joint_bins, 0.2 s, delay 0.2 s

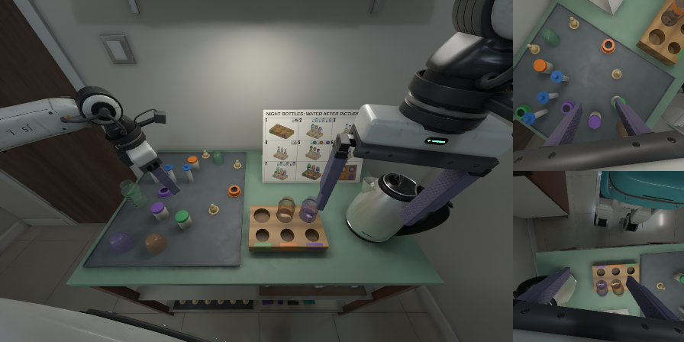R joints 114 38 -86 116 -64 98 -100, 350 -127 310, 0 0 -100, 0 100 0, 128. L joints 97 75 -97 109 -88 79 -2, 446 357 162, 14 -10 -98, -58 -81 0, 74. Torso joints 384. Base. Head 12 44. Camera 150 17 557, 70 15 -69, 21 -98 0

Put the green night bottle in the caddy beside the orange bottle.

128 128 128 128 128 128 128 255 124 139 131 108 131 129 100 147 128 128 128 128 128 128
